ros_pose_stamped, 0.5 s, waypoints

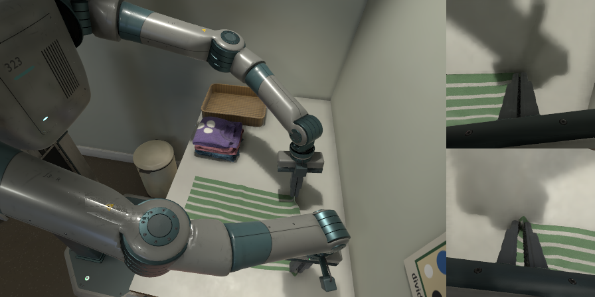R 772 -154 14, -3 3 -100, -100 -8 3, 11. L 761 82 34, 8 -11 -99, 99 9 7, 2. Base. Camera 623 -424 772, -14 66 -74, 98 19 -1
right_pose: {position: {x: 0.7721, y: -0.1538, z: 0.0136}, orientation: {x: -0.736, y: 0.676, z: 0.024, w: 0.001}}
right_gripper: {position: 0.0106}
left_pose: {position: {x: 0.7605, y: 0.0819, z: 0.0341}, orientation: {x: 0.676, y: 0.734, z: -0.013, w: 0.068}}
left_gripper: {position: 0.0019}
base: {forward: 0.0000, left: 0.0000, turn_left: 0.000}

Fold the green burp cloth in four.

right_pose: {position: {x: 0.7656, y: -0.1548, z: 0.0112}, orientation: {x: -0.736, y: 0.677, z: 0.025, w: -0.001}}
right_gripper: {position: 0.0006}
left_pose: {position: {x: 0.7609, y: 0.0817, z: 0.0338}, orientation: {x: 0.676, y: 0.734, z: -0.013, w: 0.068}}
left_gripper: {position: 0.0003}
base: {forward: 0.0000, left: -0.0001, turn_left: 0.000}
